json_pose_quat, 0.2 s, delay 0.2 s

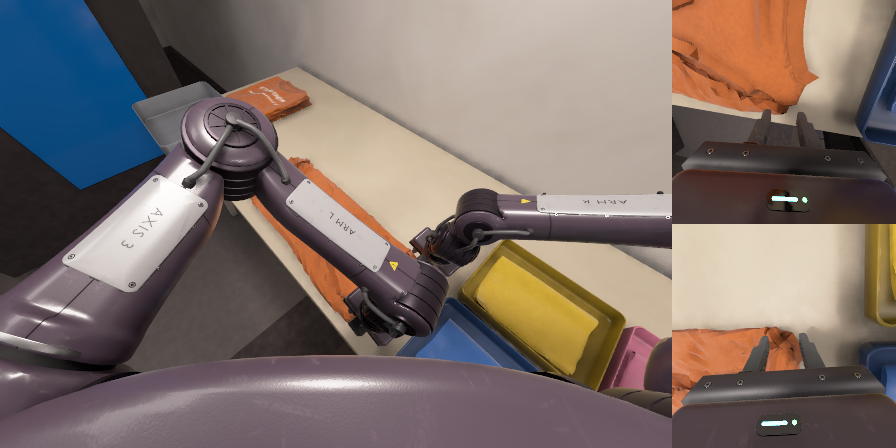R 423 -237 67, 35 -7 -94, -75 -62 -23, 42. L 267 -57 65, 17 14 -98, -75 -62 -22, 36. Base. Head 0 55. Camera 127 -3 651, 57 0 -82, 0 -100 0
{"right": {"position": [0.423, -0.237, 0.067], "rotation": [0.045, -0.884, 0.431, -0.173], "gripper": 0.042}, "left": {"position": [0.267, -0.057, 0.065], "rotation": [0.102, -0.900, 0.422, -0.046], "gripper": 0.036}, "base": [0.000, 0.000, 0.000], "head": [0.000, 0.961]}

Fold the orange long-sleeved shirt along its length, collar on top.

{"right": {"position": [0.422, -0.235, 0.059], "rotation": [0.041, -0.885, 0.430, -0.175], "gripper": 0.045}, "left": {"position": [0.268, -0.058, 0.057], "rotation": [0.102, -0.899, 0.422, -0.046]}}
